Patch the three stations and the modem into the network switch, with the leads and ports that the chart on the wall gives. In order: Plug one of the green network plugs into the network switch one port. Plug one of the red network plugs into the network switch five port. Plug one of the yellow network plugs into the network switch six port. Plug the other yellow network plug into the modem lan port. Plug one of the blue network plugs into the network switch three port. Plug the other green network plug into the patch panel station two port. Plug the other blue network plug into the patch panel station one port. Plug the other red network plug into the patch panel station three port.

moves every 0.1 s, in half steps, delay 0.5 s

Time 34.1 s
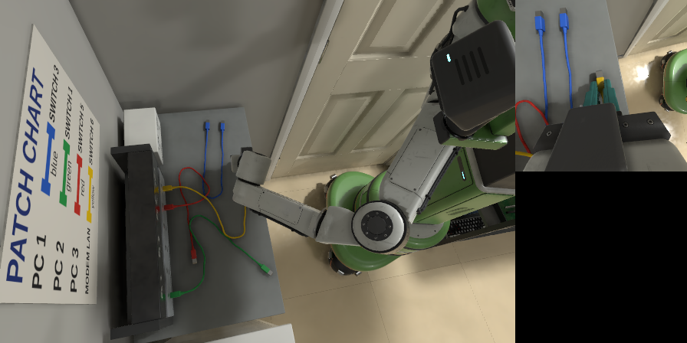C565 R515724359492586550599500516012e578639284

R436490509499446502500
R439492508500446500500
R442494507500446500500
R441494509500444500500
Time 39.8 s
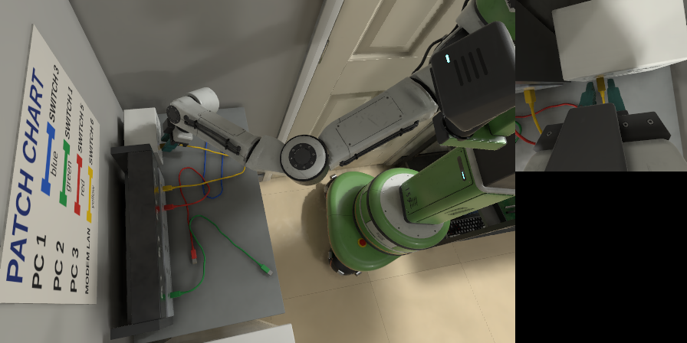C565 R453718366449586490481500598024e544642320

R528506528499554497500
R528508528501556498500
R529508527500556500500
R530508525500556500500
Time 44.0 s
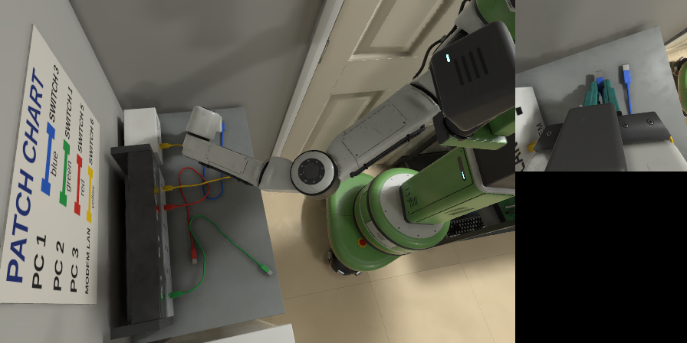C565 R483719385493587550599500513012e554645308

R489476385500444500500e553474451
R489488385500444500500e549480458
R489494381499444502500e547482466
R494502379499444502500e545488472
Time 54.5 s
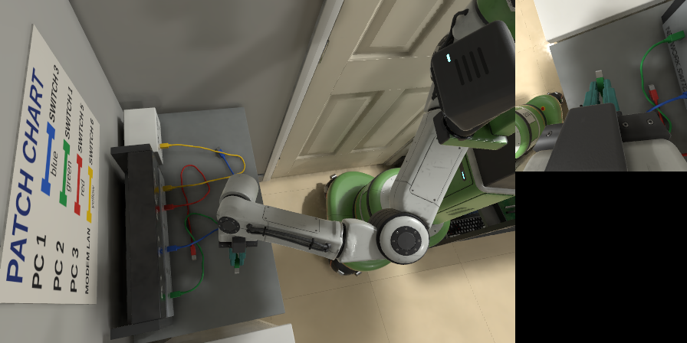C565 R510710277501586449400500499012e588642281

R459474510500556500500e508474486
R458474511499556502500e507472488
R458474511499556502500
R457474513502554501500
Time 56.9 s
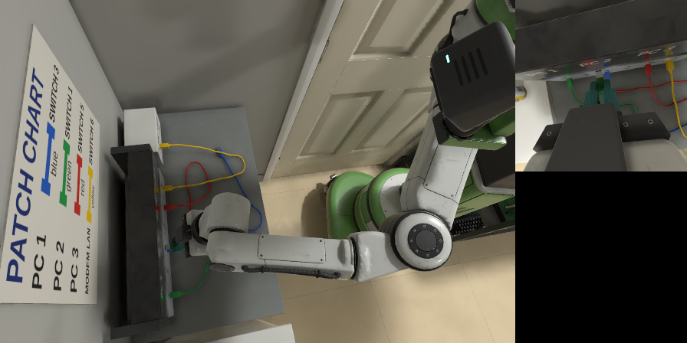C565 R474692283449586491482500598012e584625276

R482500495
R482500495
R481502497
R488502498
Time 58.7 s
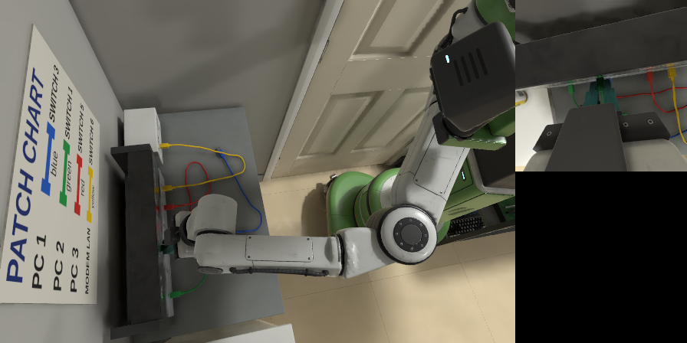C565 R469693282450586490481500598012e578625278

R504492500
R512478504
R524476515501508498500e521482486
R539488537501522498500e534490484
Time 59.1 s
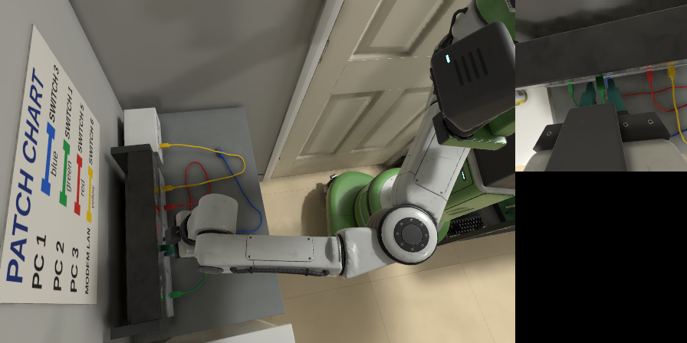C565 R469693282451587490481500598024e579625278

R551510557500536496500
R557534571500548496500
R561548580501554494500
R561550585499556493500e530530500
R561550585499558493500e521526502
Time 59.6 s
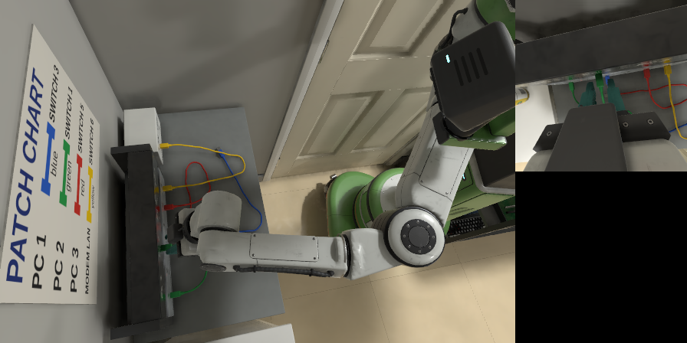C565 R473689284451587493485500599024e583623276

R562550583498558495500e519526503
R563548581498556495500e513526505
R560548582498556495500e505524507
R561548580497556494500
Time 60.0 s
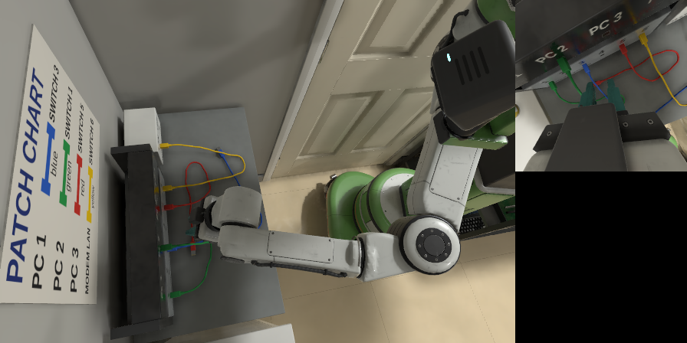C565 R483695297454588507515500599024e590628275

R564550580496558495500
R560546571496552495500
R549534558497542496500
R532520538498526499500
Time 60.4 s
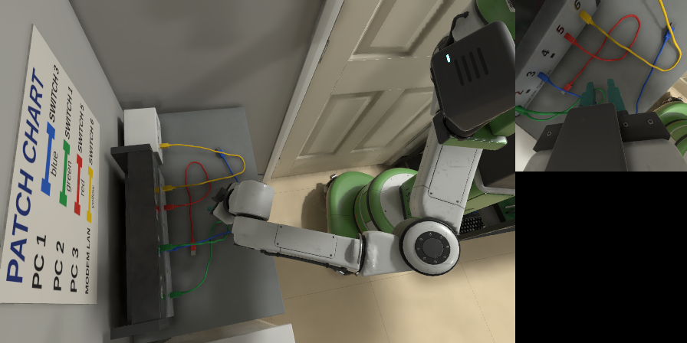C565 R498707317465591524558500581024e594634276

R516508517500512500500
hold
hold
R499518502
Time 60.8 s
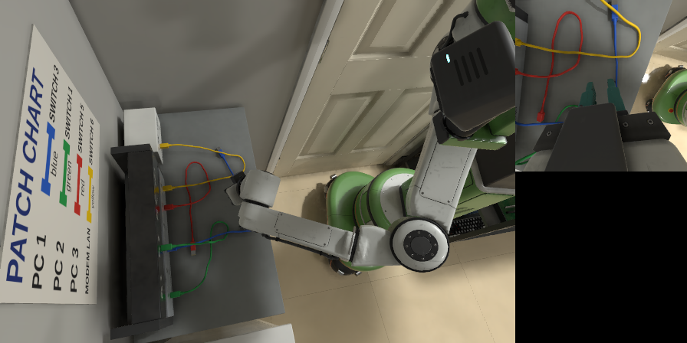C565 R511717333480592532585500553024e593638278

R500538504e492514511
R501544507e492518511
R500536504e494518511
R501526503e498516508
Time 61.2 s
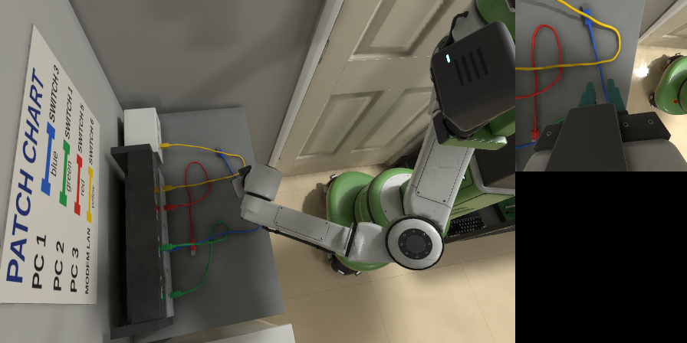C565 R514719336483592534589500545024e593639278

R500514500500502500475e499508506
Re501504503
hold
hold
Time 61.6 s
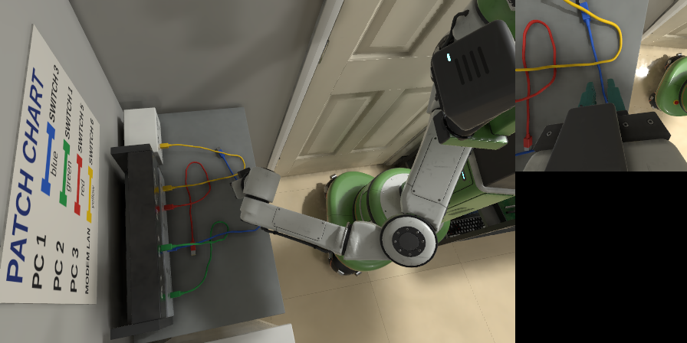C565 R514726337483592534589500545024e591643280

hold
hold
hold
hold
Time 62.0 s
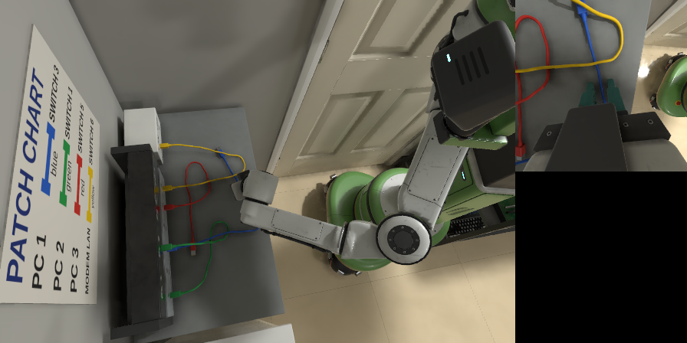C565 R514729337483592534589500545024e591644281

R501500498
R503500486
R505498469
R511498449
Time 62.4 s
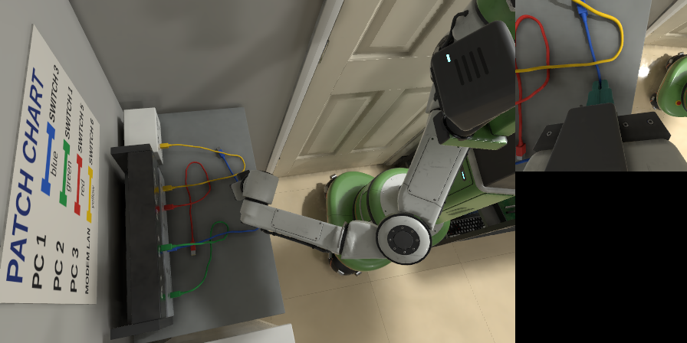C565 R514729337483592534589500545003e591644281

R514498440
R516498436
R517498434
R515498433e528490490
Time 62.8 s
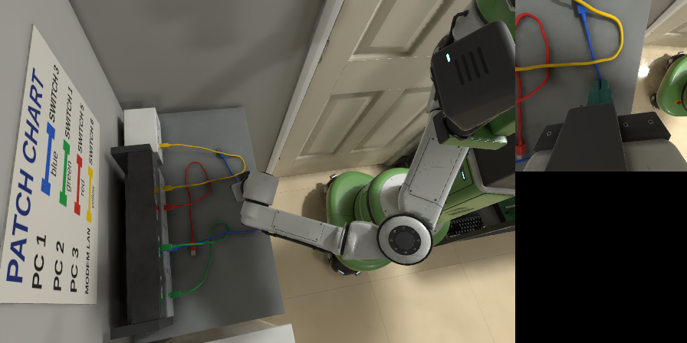C565 R514729336483592534590500544003e592644281

R514500435e524490490
R513502437
R513504437
R513502446
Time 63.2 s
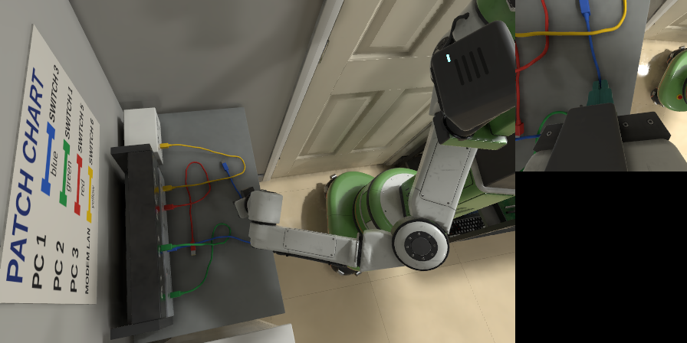C565 R518729321483592534590500545003e601643278

R511502458498498499521
R507502474
hold
R500502496499500502500
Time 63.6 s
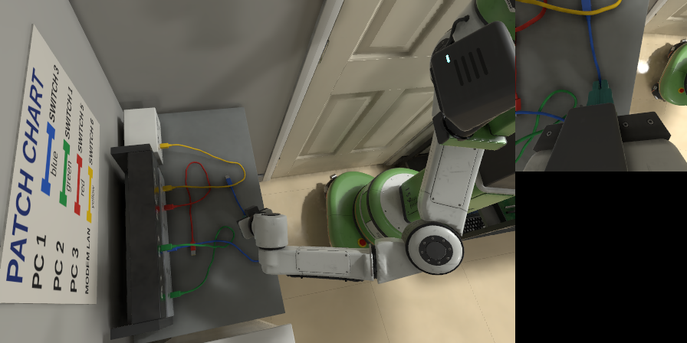C565 R520729309483592534589500545003e604642277

hold
hold
R498498499
R500482500
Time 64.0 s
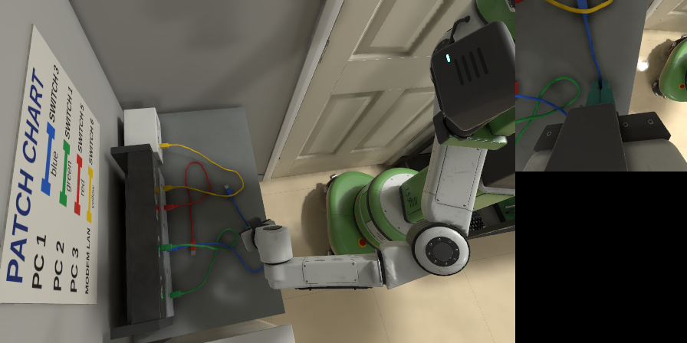C565 R522729302484593534589499545010e607642277

R496464507
R481458535505498503504e490480493
R463462569509496505500
R448474597512494507500
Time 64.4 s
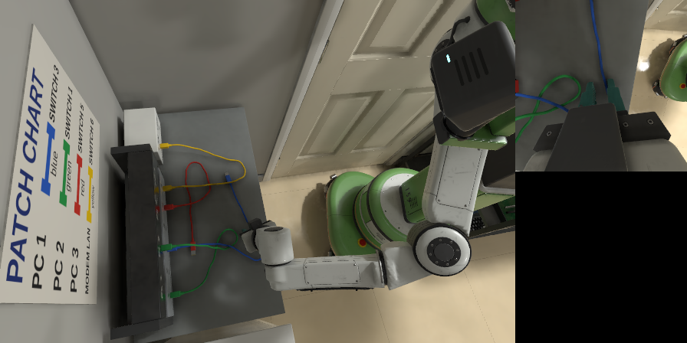C565 R522729301483593534589500545024e608642276

R442486609514494508500
R449492595512496507500e456522519
R461492570509496505500
R478494536
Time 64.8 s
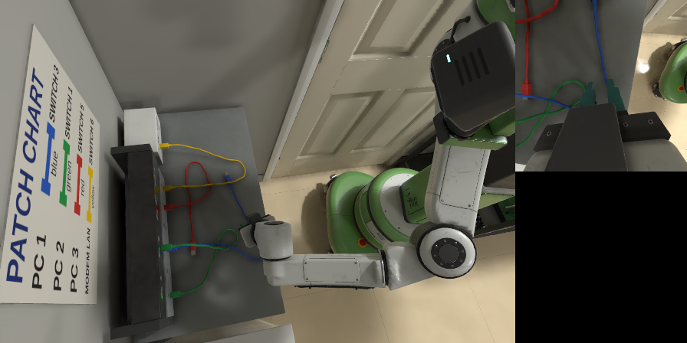C565 R518721308481591536588500547028e606639275

hold
R500498500
R500498500502500501500
hold
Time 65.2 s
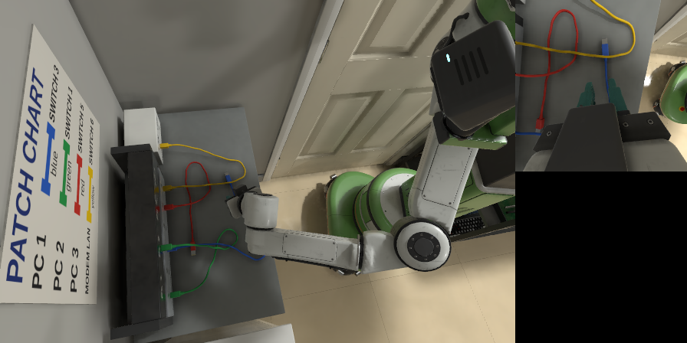C565 R508719326476587542587500549028e599643278

hold
R510502524496508498503
R520504552493518496500
R532506581488526496500e460484503
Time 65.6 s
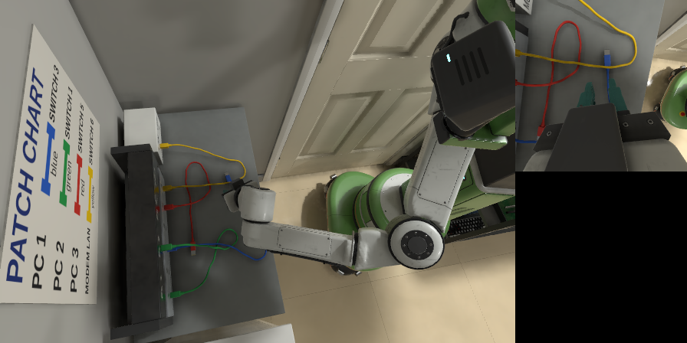C565 R506719329475586543587500550028e596644280

R540508594485532494500e446480507
R542514595485532494503e441486514
R535520582488526496495e446498521
R519532553495516497500e464512521
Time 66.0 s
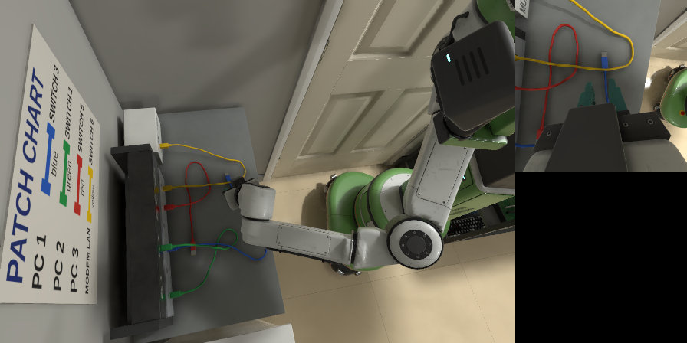C565 R508719335479588543589500545028e594643280

R505538525
R499532506500502500505
R500520500
hold
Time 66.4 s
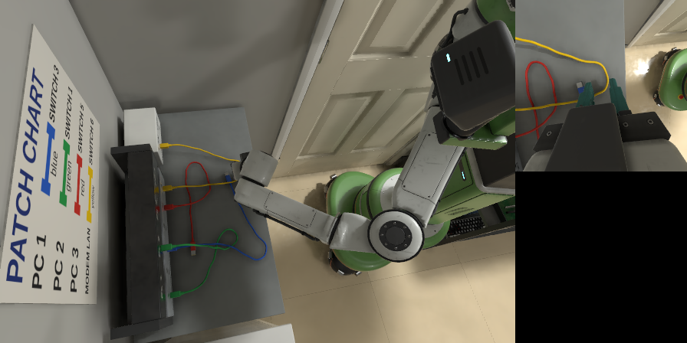C565 R516721351489592538596500527031e585641281

hold
R500500500500498500474
hold
hold
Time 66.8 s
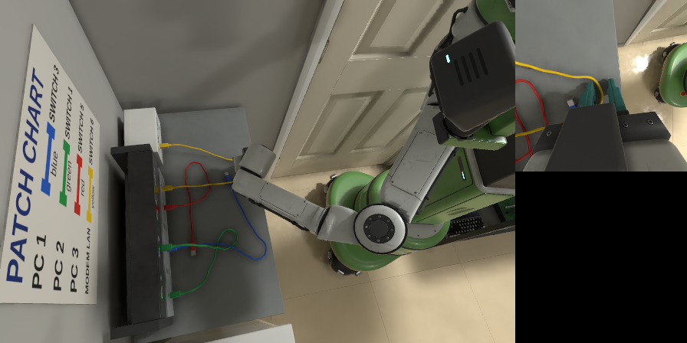C565 R517728357492593537598500521026e581644285

hold
hold
hold
R500500500
